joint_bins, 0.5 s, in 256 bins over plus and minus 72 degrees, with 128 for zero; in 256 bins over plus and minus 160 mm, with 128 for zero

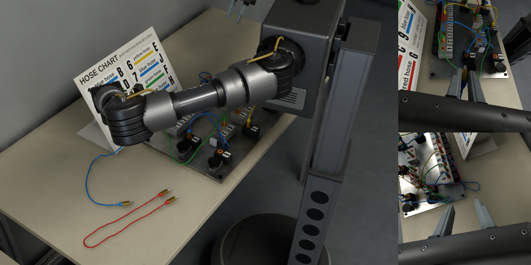R joints 105 92 -110 116 -60 22 -130, 383 -439 245, 20 54 -82, 94 -35 0, 40. L joints 87 49 -110 102 -45 36 -148, 435 202 184, -32 -67 -67, -90 44 0, 13. Torso joints 873. Base. Camera -115 1291 1232, 26 -70 -67, -93 -36 1

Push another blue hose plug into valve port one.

128 128 128 128 128 128 128 94 148 94 120 143 110 97 130 16 127 128 128 128
